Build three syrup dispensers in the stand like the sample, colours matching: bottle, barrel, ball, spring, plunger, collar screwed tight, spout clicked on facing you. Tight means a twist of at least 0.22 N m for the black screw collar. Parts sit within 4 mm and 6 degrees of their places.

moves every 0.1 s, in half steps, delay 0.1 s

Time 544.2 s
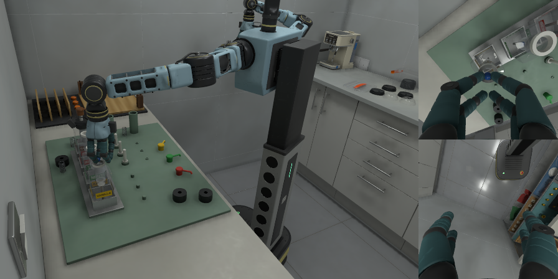C528 R555592704500600500440500420112t519434631i519566631m481566631r481434631e628561704 L426630461501600500503500600008t519511631i519486631m481491630r481509630e497565487

hold
hold
Lt500498500i500504499
Lt500499500i500501500
Lt500502500i500498500m500498500r500502500
Lt500504499i500496499m500496500r500504500
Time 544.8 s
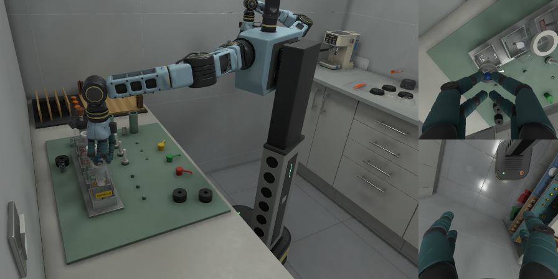C528 R555592704500600500440500420112t519434631i519566631m481566631r481434631e628561704 L426631461501600500503500600010t519512632i519486632m481491630r481509630e497565487

Lt500509499i500492499m500491500r500509500
Lt500512500i500490500m500487501r500513501
Lm500488501r500512501
Lr500508501
Li500498500
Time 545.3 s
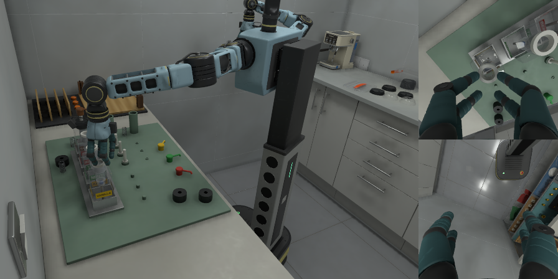C528 R555592704500600500440500420112t519434631i519566631m481566631r481434631e628561704 L426631461501600500503500600032t519524631i519476631m481478630r481522630e497565487

hold
L502492500500498502500m500498501
L502474500500494502500
L503458512500484500500r500501500
L507452539500460500500
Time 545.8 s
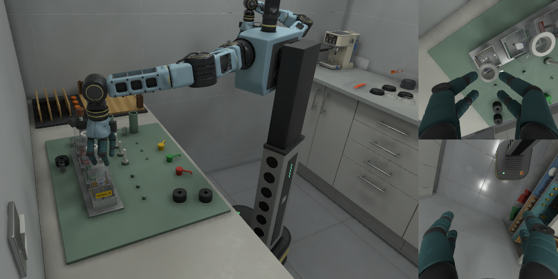C528 R555592704500600500440500420112t519434631i519566631m481566631r481434631e628561704 L426628461500600500500500600034t519525631i519475631m481475631r481524631e498565486

L510460573500436500500
L512482605500412500500e535490489
L514502629500400500500
L513518641502392500500
L509524647502388500500
